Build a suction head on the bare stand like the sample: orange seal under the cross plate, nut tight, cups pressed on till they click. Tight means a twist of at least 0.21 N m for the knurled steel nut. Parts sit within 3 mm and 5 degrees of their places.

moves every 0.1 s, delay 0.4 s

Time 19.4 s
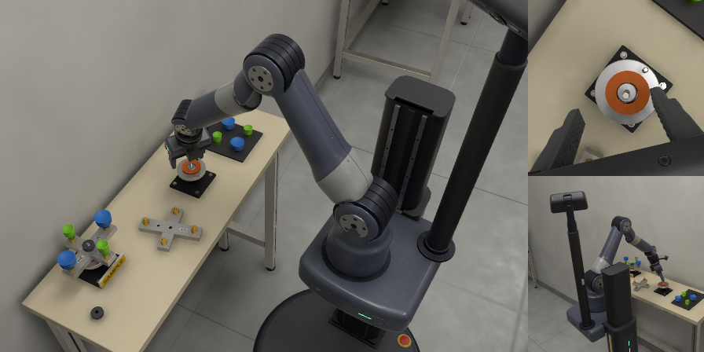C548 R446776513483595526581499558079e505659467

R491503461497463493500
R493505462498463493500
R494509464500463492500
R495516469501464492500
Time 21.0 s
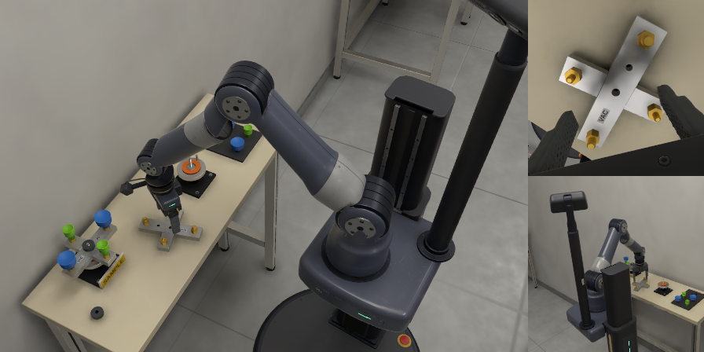C548 R437789476501600500448500585084e491668458

R501519500
R501513500
R500506500
hold
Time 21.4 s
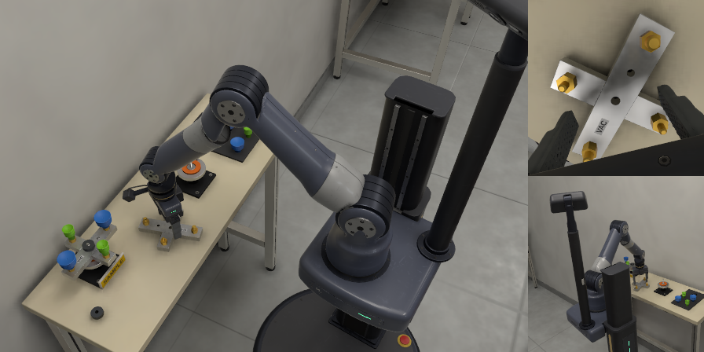C548 R437797476500600501447499585084e487672459

hold
R501499499500500500460
R501499499500500500460
R501499500500500500460
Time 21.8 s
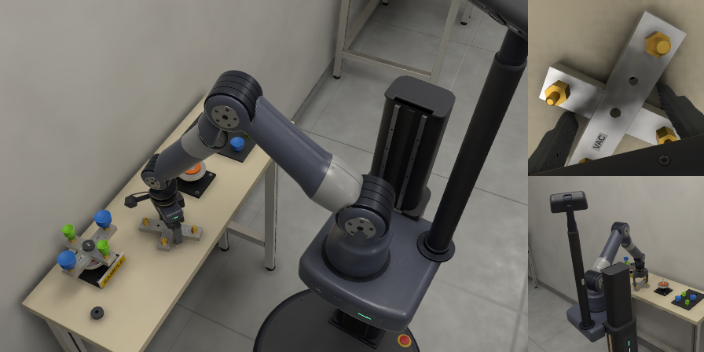C548 R437801476500600501447499585084e485675460

R501499500500500500460
R501500500500500500490
R501500500500500500490
R501500500500500500490
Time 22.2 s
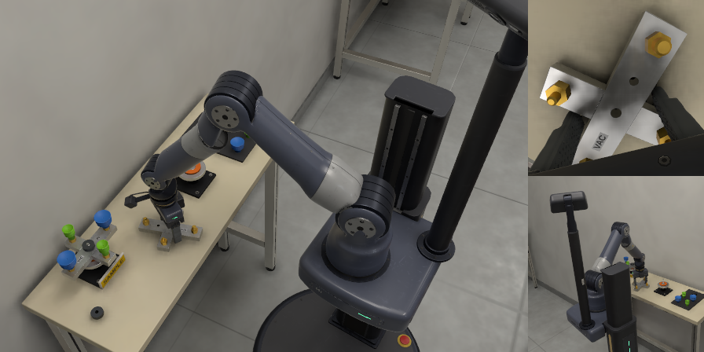C548 R437801476500600501447499585068e485675459

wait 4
R501493500500501500500
R501486500500503500500
R500477501500511501500
R501471502500519500500
R501467504500523500500
R502468507500525500500
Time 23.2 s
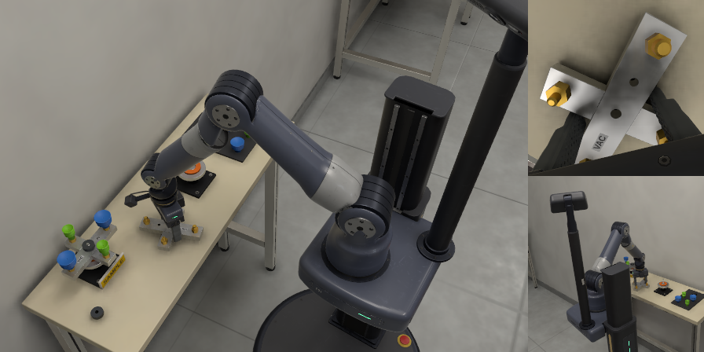C548 R437799476500600501449499586068e486673459

R504470511500526500500
R504472515500527500500
R505476520500526500500
R506481524500526500500
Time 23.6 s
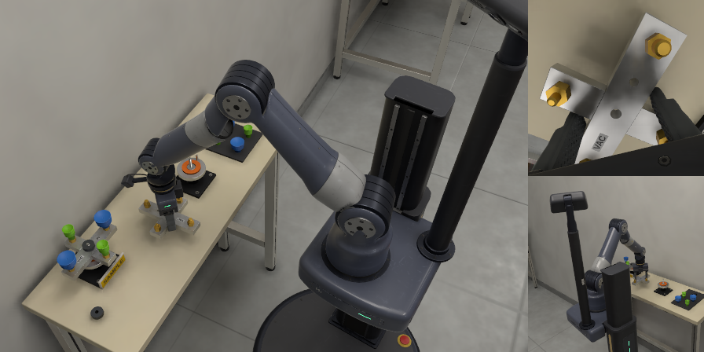C548 R438786478500600501480499598068e493666458

R507487528500526500500
R508491529500526500500
R508493530500527500500
R508493529500526500500
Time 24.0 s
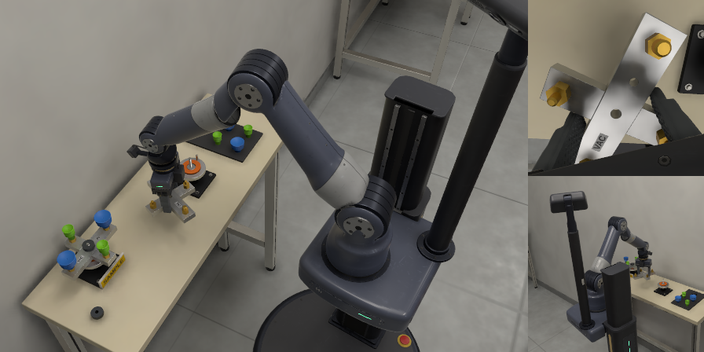C548 R440776487500600501521499598068e498662461

R508494530500526500500
R507494530500526500500
R508494530500526500500
R508495529501525500500
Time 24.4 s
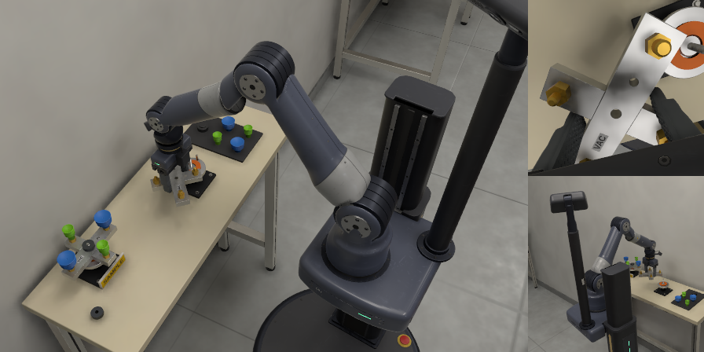C548 R443773500501600500557499582068e501662467

R508498528501525500500
R506500524500522500500
R504503516500516501500
R503505508501510500500
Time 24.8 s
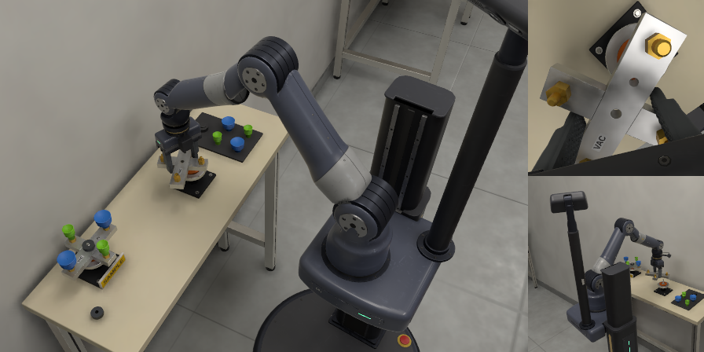C548 R447772513501600500585499553068e502664473

R501502501501505500500
R500499499
R501498499
hold
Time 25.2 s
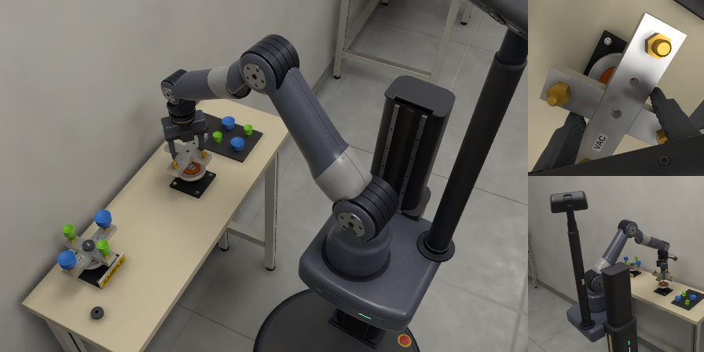C548 R449774521501600501595499530068e503667477

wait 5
R502499498
R502501497500499499500
R502502498
R501503499500500500500
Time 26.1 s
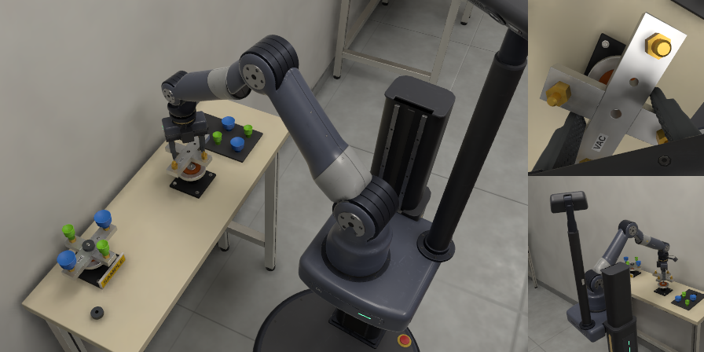C548 R448774521500600501596499528068e503667477

R501504499
R501504499
R501504499
R501504499
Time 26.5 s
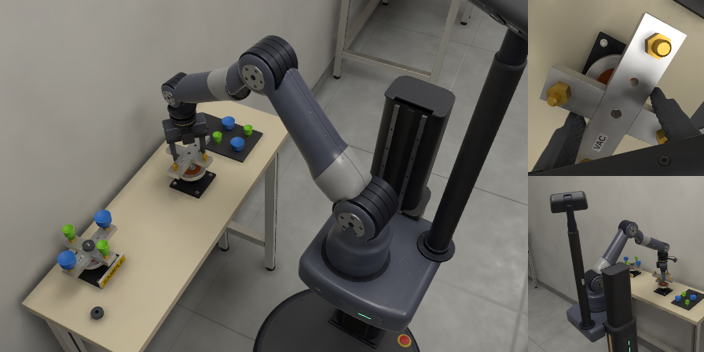C548 R449775521501600501596499529068e502667478

R500502499
hold
hold
hold
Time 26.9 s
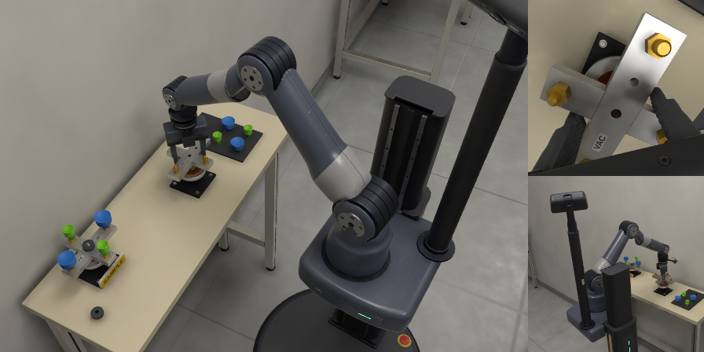C548 R449778520501600501596499529068e501668478

R501500499
R501503500
R501504500
R501504499
R501505499
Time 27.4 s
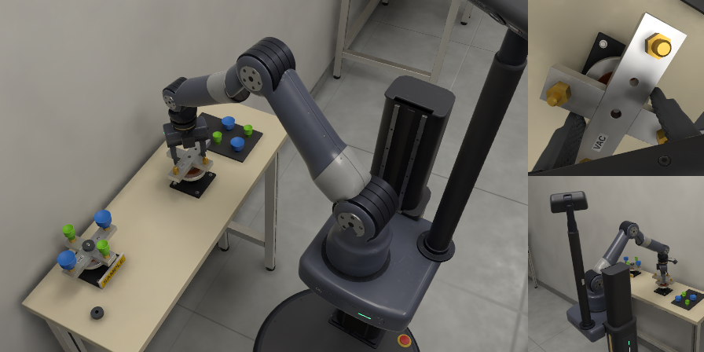C548 R449779520501600501596499529068e501668478

R501506499
R501505499
R501504499
R501503499
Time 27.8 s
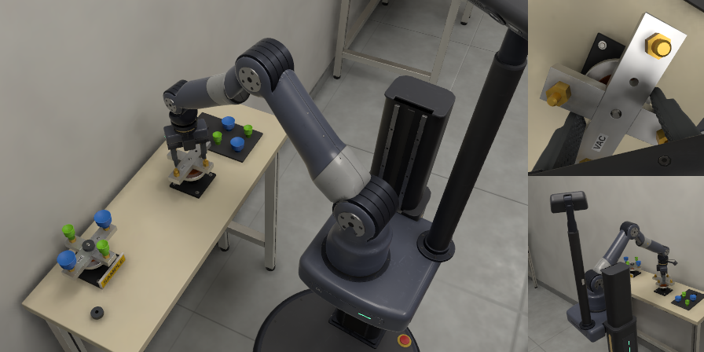C548 R449782521501600501596499529068e500670479

hold
R500499499
hold
hold
